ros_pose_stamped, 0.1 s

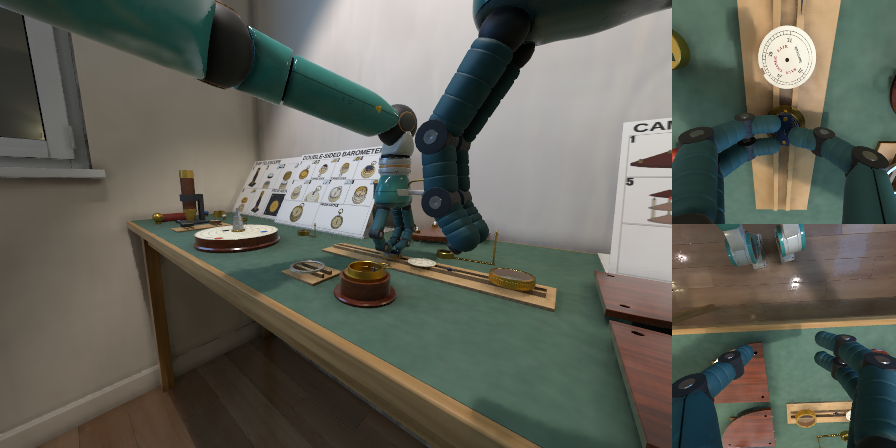R 319 26 133, 0 0 -100, 15 99 0, 63, tips 0 -40 145, 12 39 146, -12 39 147. L 623 222 21, -1 0 -100, -98 18 1, 7, tips 0 13 129, 12 -11 130, -12 -11 130. Base. Camera 169 51 155, 82 54 -17, 55 -83 0
right_pose: {position: {x: 0.3190, y: 0.0260, z: 0.1331}, orientation: {x: -0.077, y: -0.997, z: 0.000, w: 0.000}}
right_gripper: {position: 0.0626}
right_thumb: {thumb_x: 0.0000, thumb_y: -0.0405, thumb_z: 0.1454}
right_index: {index_x: 0.0115, index_y: 0.0389, index_z: 0.1463}
right_middle: {middle_x: -0.0115, middle_y: 0.0394, middle_z: 0.1466}
left_pose: {position: {x: 0.6233, y: 0.2221, z: 0.0209}, orientation: {x: 0.642, y: -0.767, z: -0.003, w: 0.001}}
left_gripper: {position: 0.0065}
left_thumb: {thumb_x: 0.0000, thumb_y: 0.0127, thumb_z: 0.1294}
left_index: {index_x: 0.0115, index_y: -0.0111, index_z: 0.1302}
left_middle: {middle_x: -0.0115, middle_y: -0.0108, middle_z: 0.1303}
base: {forward: 0.0000, left: 0.0000, turn_left: 0.000}

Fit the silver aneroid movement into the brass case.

right_pose: {position: {x: 0.3191, y: 0.0260, z: 0.1330}, orientation: {x: -0.077, y: -0.997, z: 0.000, w: 0.000}}
right_gripper: {position: 0.0634}
right_thumb: {thumb_x: 0.0000, thumb_y: -0.0410, thumb_z: 0.1453}
right_index: {index_x: 0.0115, index_y: 0.0398, index_z: 0.1463}
right_middle: {middle_x: -0.0115, middle_y: 0.0397, middle_z: 0.1466}
left_pose: {position: {x: 0.6233, y: 0.2222, z: 0.0231}, orientation: {x: 0.641, y: -0.767, z: -0.003, w: 0.001}}
left_gripper: {position: 0.0000}
left_thumb: {thumb_x: 0.0000, thumb_y: 0.0098, thumb_z: 0.1281}
left_index: {index_x: 0.0115, index_y: -0.0087, index_z: 0.1291}
left_middle: {middle_x: -0.0115, middle_y: -0.0101, middle_z: 0.1300}
